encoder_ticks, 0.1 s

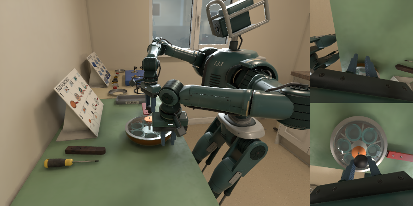R joints 109 7 -103 89 -71 80 -126, 427 36 145, 0 -1 -100, 40 -92 1, 37. L joints 116 74 -114 111 -70 80 -61, 399 309 133, -2 -26 -97, 100 -9 0, 22. Torso joints 380. Base. Camera 522 859 514, -13 -91 -38, -99 14 0
3283,2131,871,3060,1236,2960,618,37,3363,2886,749,3311,1247,2962,1359,22,380,0,0,2048

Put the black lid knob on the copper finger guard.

3276,2118,871,3052,1231,2954,624,0,3363,2886,749,3311,1248,2962,1358,22,380,0,0,2048
